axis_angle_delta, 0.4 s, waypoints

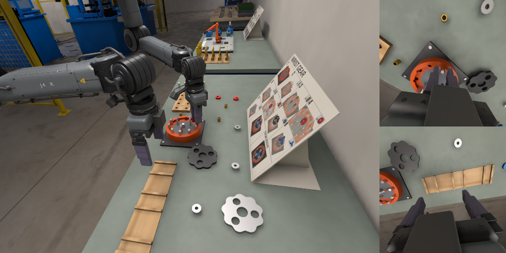R 270 -255 157, 0 0 -100, 0 -100 0, 94. L 344 22 68, 0 0 -100, 55 -83 0, 22. Base. Camera 465 -614 506, -19 78 -59, 98 18 -7

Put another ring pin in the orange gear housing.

left position: -0.2 0.5 1.2; rotation: 0.76 0.64 -0.07 0.2; gripper: 2.7
base: 0.0 0.0 0.0
